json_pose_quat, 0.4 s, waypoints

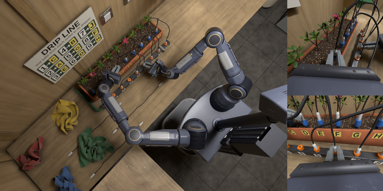R 597 35 64, 85 18 -49, 20 -98 0, 11. L 697 193 125, 36 -79 -49, -91 -42 0, 11. Base. Camera 275 393 1307, 14 -15 -98, -72 -69 0
{"right": {"position": [0.597, 0.035, 0.064], "rotation": [0.052, -0.858, -0.086, -0.503], "gripper": 0.011}, "left": {"position": [0.697, 0.193, 0.125], "rotation": [0.273, 0.726, -0.467, 0.426], "gripper": 0.011}, "base": [0.000, 0.000, 0.000]}

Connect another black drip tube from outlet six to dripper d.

{"right": {"position": [0.596, 0.034, 0.061], "rotation": [0.052, -0.862, -0.087, -0.497], "gripper": 0.000}, "left": {"position": [0.697, 0.193, 0.122], "rotation": [0.273, 0.728, -0.469, 0.420], "gripper": 0.000}}
